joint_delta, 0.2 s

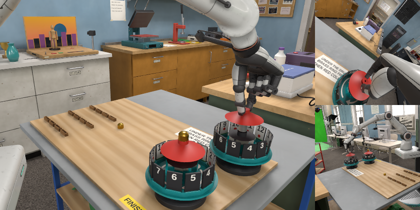R joints 0 34 77 15 41 -52, 808 79 207, 3 0 -100, 91 41 3, 10, tips 22 44 176, 22 86 178, 10 64 89, -14 61 79, -31 59 72. Torso joints 518. Base. Camera 335 -515 465, 29 89 -34, 95 -31 2

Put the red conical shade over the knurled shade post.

R500501504504495498490t502511497i501490497m500500501r500500500l501500501 B500500500
